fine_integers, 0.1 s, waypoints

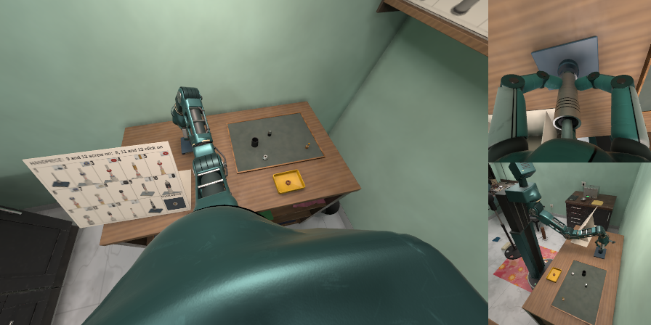R 668 23 898, 0 0 -100, -77 -64 0, 22, tips 0 -21 136, 15 9 135, -17 10 136. Base. Camera 97 -24 1493, 48 -19 -86, -36 -93 0
66821,2273,89820,28454,-13263,-6,2224,0,-2130,13605,1525,881,13547,-1675,967,13602,0,0,0

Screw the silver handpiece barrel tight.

66959,2256,89828,25154,-18754,-39,792,0,-1382,13202,624,330,12946,-676,317,12950,8,19,-2
